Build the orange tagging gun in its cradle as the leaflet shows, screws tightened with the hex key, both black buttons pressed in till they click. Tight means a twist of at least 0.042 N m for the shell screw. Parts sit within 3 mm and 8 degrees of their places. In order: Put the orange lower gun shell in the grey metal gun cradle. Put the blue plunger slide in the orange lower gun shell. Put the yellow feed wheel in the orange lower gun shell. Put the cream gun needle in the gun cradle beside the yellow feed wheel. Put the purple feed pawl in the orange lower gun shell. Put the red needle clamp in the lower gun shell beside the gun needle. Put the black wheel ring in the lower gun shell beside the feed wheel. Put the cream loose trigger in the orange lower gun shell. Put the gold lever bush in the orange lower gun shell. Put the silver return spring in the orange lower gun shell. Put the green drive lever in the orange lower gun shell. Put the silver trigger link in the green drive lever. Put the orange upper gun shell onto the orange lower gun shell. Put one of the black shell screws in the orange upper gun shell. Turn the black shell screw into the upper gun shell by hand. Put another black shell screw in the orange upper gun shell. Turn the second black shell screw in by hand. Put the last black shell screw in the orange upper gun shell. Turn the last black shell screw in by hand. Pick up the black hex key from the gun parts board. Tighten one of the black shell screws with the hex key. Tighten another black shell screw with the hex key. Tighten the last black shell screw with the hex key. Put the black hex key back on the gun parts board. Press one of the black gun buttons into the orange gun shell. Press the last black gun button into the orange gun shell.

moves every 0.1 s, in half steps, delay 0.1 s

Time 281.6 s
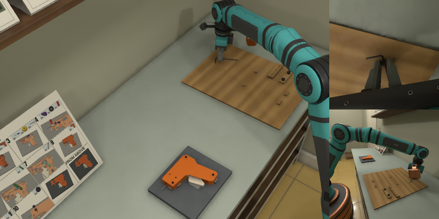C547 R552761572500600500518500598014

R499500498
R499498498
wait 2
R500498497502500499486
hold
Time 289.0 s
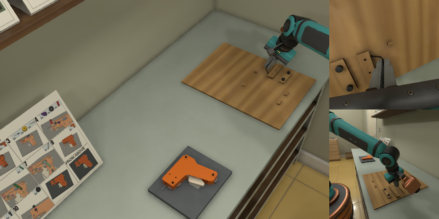C547 R599755549478596517424473559003

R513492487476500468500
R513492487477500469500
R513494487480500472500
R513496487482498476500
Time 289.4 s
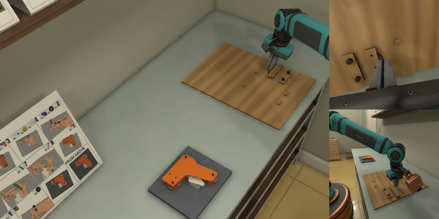C547 R601754547493600505422491562003

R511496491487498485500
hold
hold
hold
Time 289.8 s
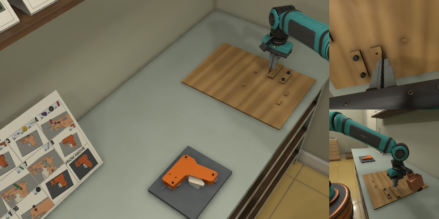C547 R602754546500600500421500561003

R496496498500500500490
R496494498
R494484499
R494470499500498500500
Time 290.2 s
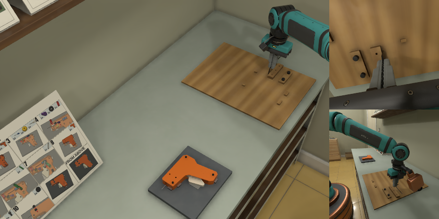C547 R602753546500600500421500561002

R493448495500486500500
R489434486500470500500
R474434465500446500500
R457442442501430502500
